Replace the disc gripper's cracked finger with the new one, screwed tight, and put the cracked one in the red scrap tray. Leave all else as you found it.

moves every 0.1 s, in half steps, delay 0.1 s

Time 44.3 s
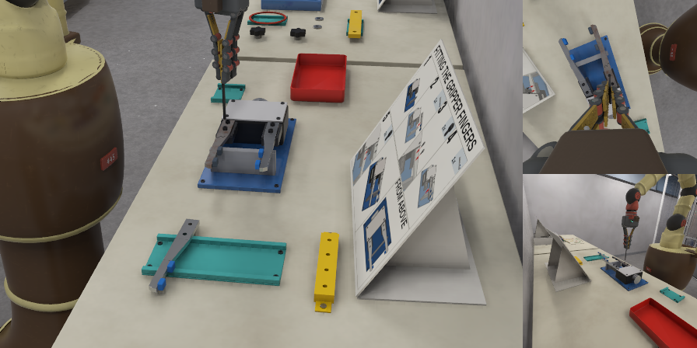C530 R479625565500600500410500544004e398493586

hold
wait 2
R497504497
R495510496
R497514495
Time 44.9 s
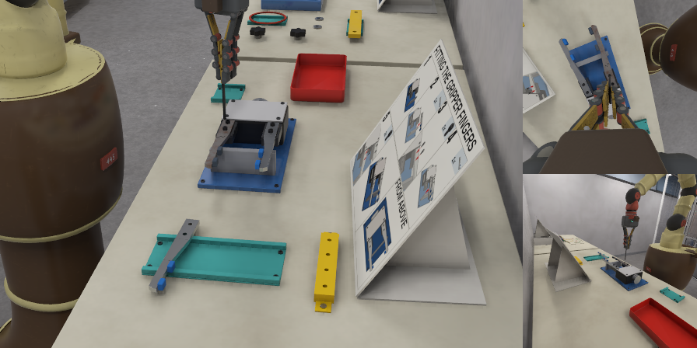C530 R479625564500600500410500544004e398493585

R498512496
hold
Re500514500
hold
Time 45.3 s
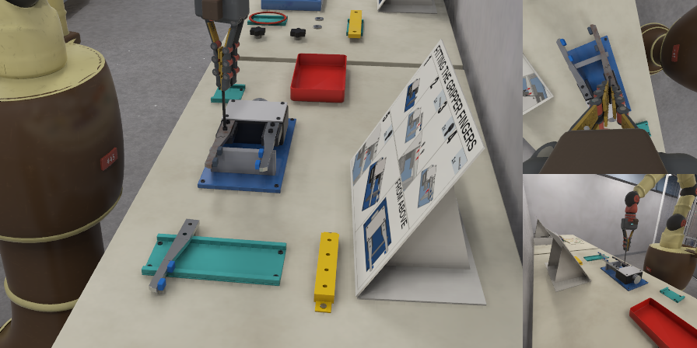C530 R479629564500600500410500544004e400494585

hold
R497498497
hold
hold
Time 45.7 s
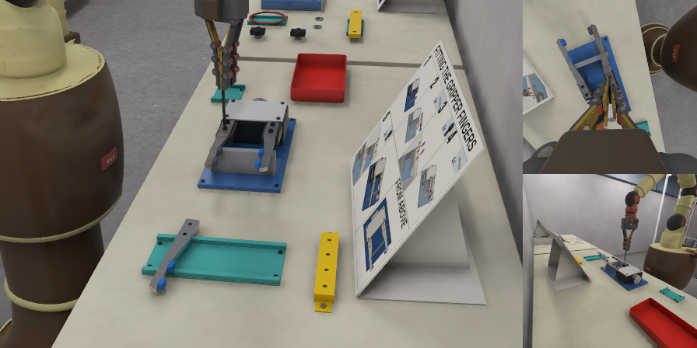C530 R479628564500600500410500544004e399495585

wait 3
R498496499
R498494499
hold
hold
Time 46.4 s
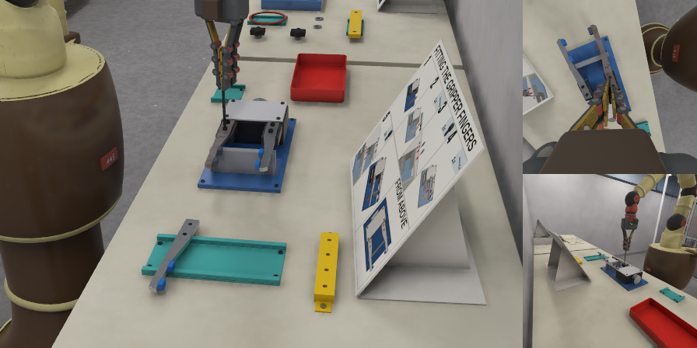C530 R479628564500600500410500544004e399495585

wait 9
R497500500
hold
R496500499
R497500497
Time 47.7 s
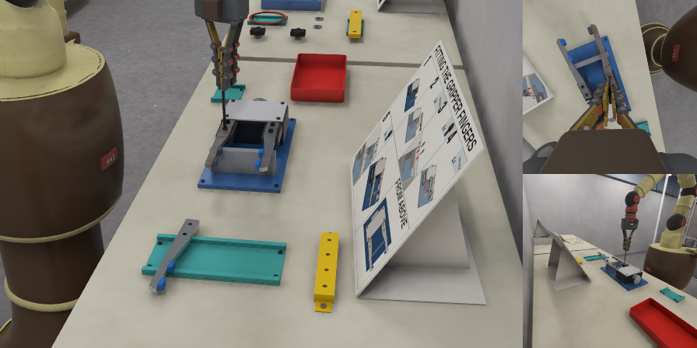C530 R479629564500600500410500544004e400495585

R497502497
hold
R498500499
R497500500
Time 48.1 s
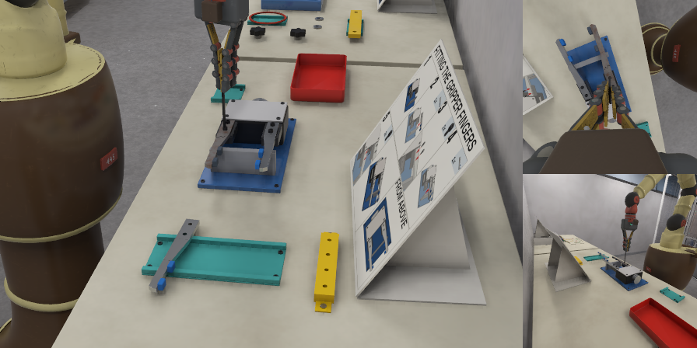C530 R479629564500600500410500544004e400495585

R497502500
hold
hold
R498498499500500500500
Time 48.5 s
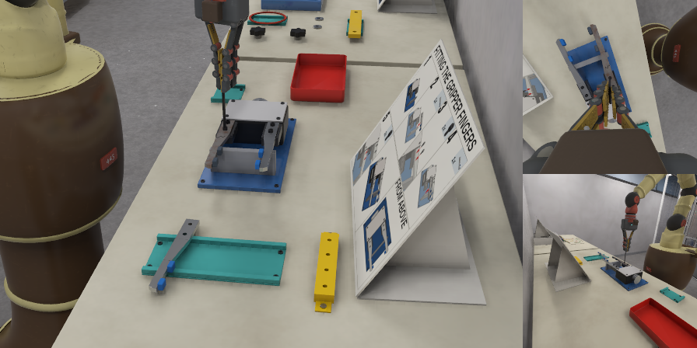C530 R479629564500600500410501544004e400495585

hold
hold
hold
hold
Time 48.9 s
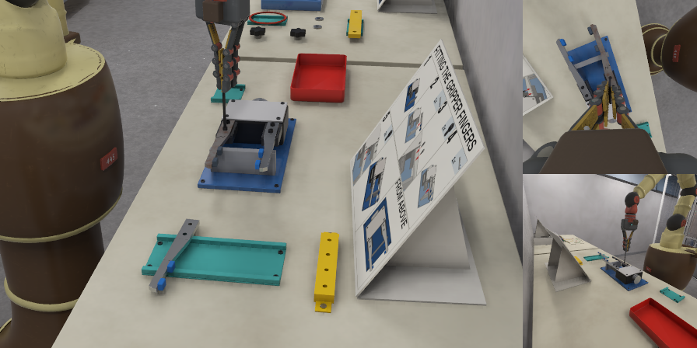C530 R479629564500600500410500544004e400495585

hold
hold
R496500499
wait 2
R497502500
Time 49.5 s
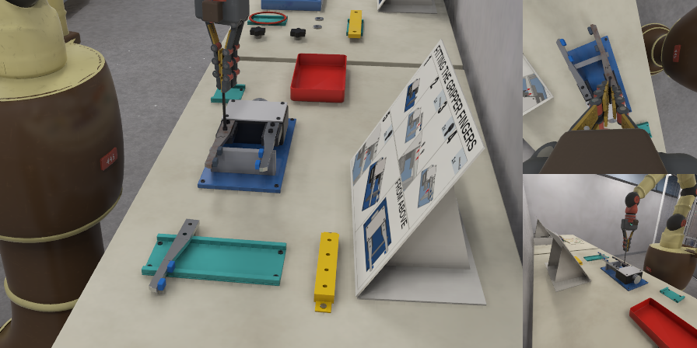C530 R479629564500600499410501544004e400495585

hold
hold
R497500500
hold
hold
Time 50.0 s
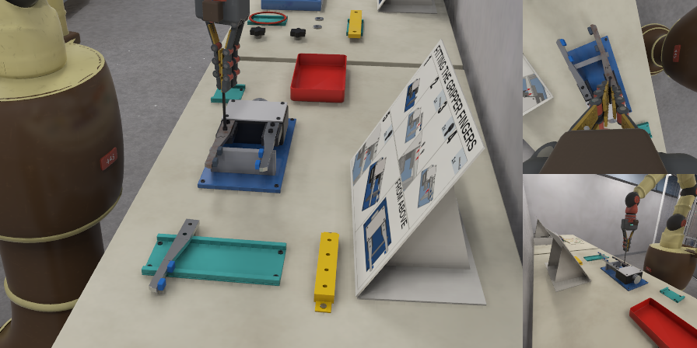C530 R479629564500600499410501544004e400495585

R497500497
hold
R497502497
hold
R494500498
hold
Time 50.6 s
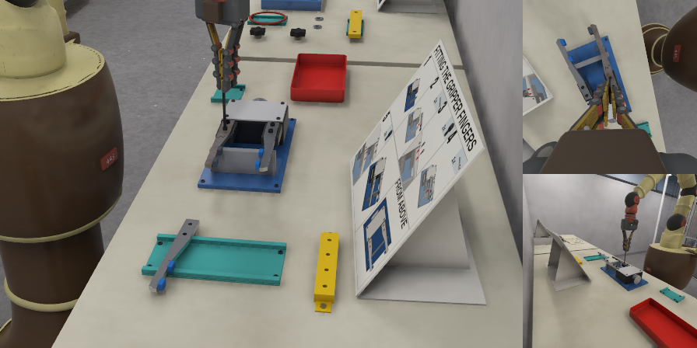C530 R479629564500600500410500544004e400495585

R496502499
hold
R497500500
hold
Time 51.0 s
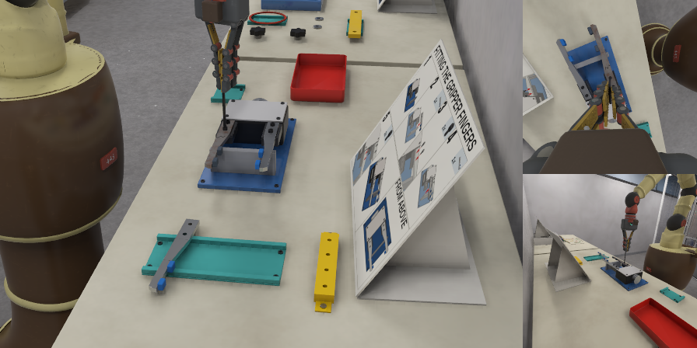C530 R479629564500600499410501544004e400495585

hold
R498502499
hold
R498500499
hold
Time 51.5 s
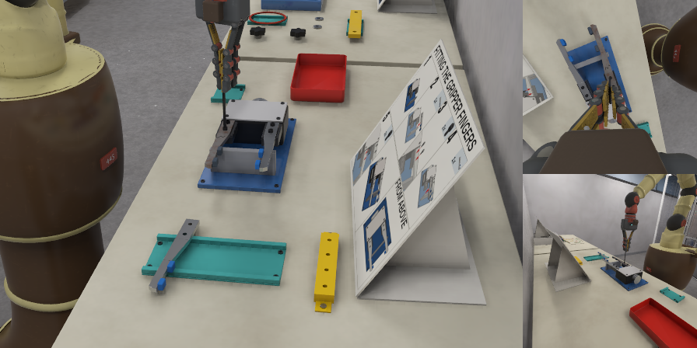C530 R479629564500600499410500544004e401495585

R496500499
hold
hold
R496502499
hold
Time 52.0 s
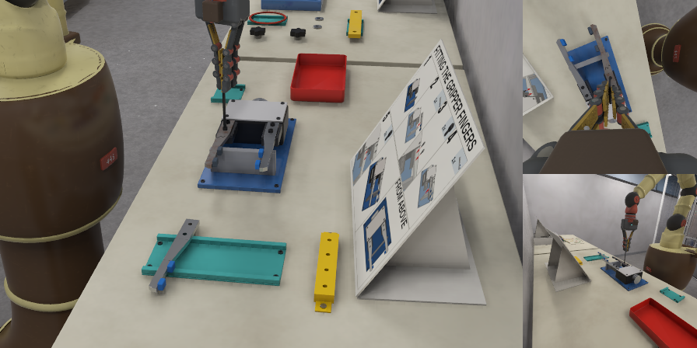C530 R479629564500600499410501544004e400495585

R494502501
R494500501
hold
R496502499
hold
R498500499
hold
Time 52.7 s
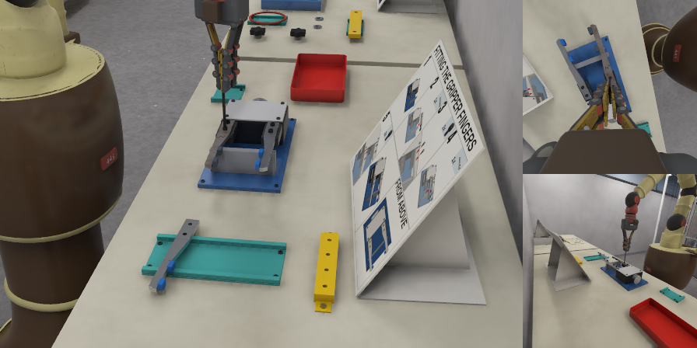C530 R479629564501600499410501544004e400495585

hold
R496502499
hold
hold
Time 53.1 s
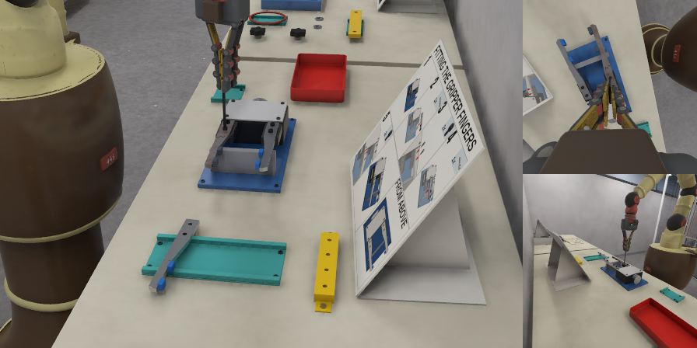C530 R479629564500600499410500544004e400495585

R498496496503500500500
R498494493507500498500
R495492491509500495500
R493490489509500495500
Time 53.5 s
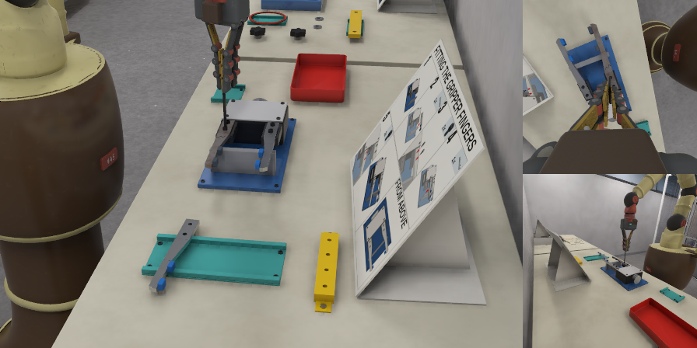C530 R479629563501600503410500544004e400495584

R495492491508500496500
R498494496
hold
hold
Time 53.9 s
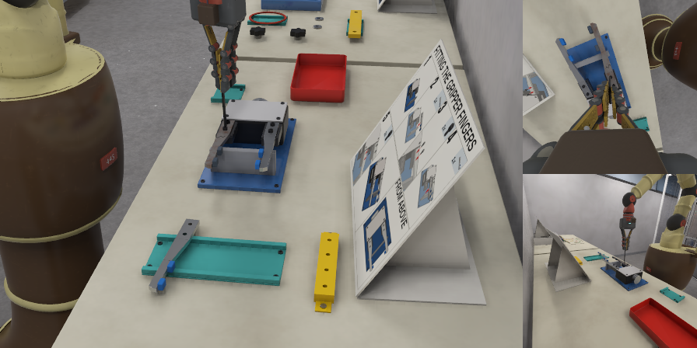C530 R479628562503600507410500544004e399495583

hold
hold
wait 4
R496498499
hold
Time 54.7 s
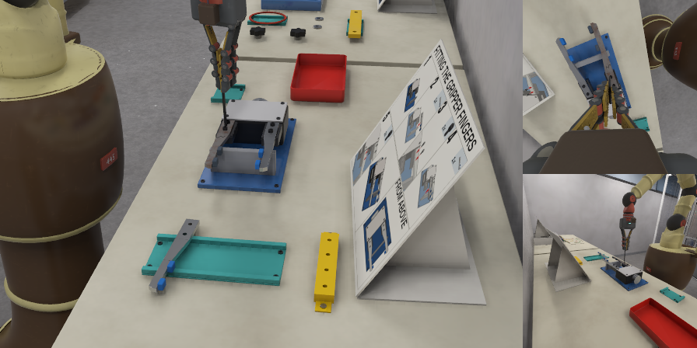C530 R479628562503600507410500544004e399495583

R494496501
R494496501
hold
R496498499
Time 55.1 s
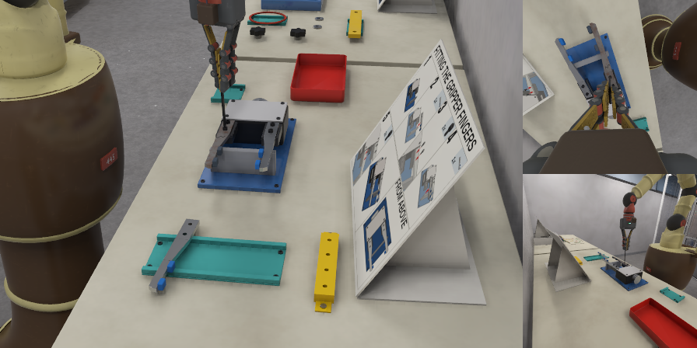C530 R478628562503600507410500544004e399494583

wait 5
R497500500
R498502499
R497502497
R497502497
